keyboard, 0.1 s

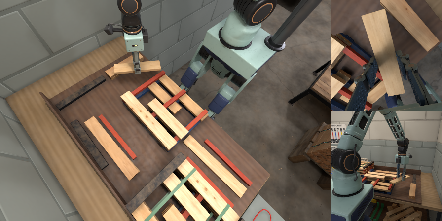R -76 583 482, 1 100 0, -18 0 98, 44. Base. Camera 1535, 8 91 42, 100 -8 0

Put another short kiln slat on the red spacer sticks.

> d8 r4 s7 e4 x9
